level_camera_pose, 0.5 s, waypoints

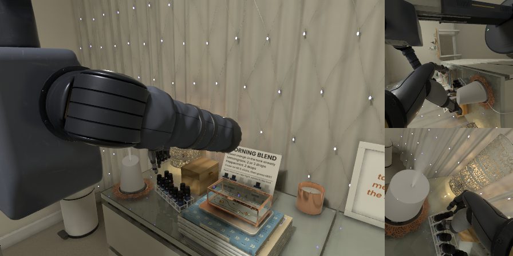R -145 434 892, 5 100 3, 15 -4 99, 16, tips 15 25 124, 15 69 126, 6 43 74, -10 41 65, -22 39 59. L -406 346 883, 74 66 13, -20 3 98, 96, tips 15 12 123, 23 -106 124, 6 -106 125, -9 -40 66, -21 -39 59. Base. Camera 545, 0 28 96, 100 1 0
R464609473505600503515496599016t500500500i500500500m500500500r500500500l500500500 L398587471574566513480503598096t500500500i500500500m500500500r500500500l500500500 B500500500

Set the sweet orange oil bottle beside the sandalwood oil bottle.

R461596451500596528515472595030t500492500i500507500m500501501r500500501 Lm500501500r500500499
